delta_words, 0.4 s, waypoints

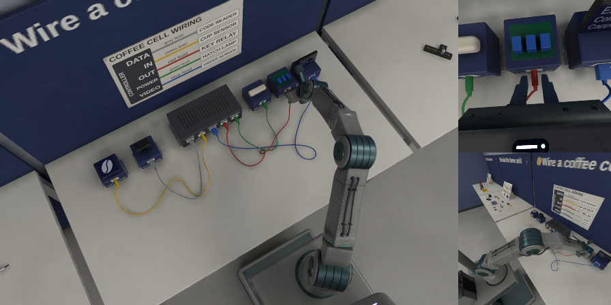R 241 1391 802, -25 85 46, 87 -1 49, 23. Base. Camera 1441, -1 93 36, 100 1 0

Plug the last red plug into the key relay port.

R right 12 up 32 near 23 B500500500
